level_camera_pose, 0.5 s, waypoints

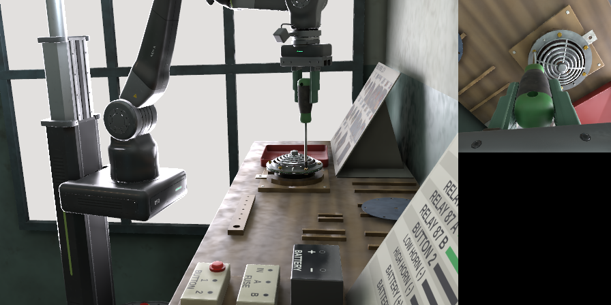R 173 156 1183, 0 100 0, -76 1 65, 31. Base. Camera 378, -1 23 97, 100 4 0
R543539546500600500424501565031 B500500500

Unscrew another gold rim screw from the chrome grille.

R542540546500600500407500462021
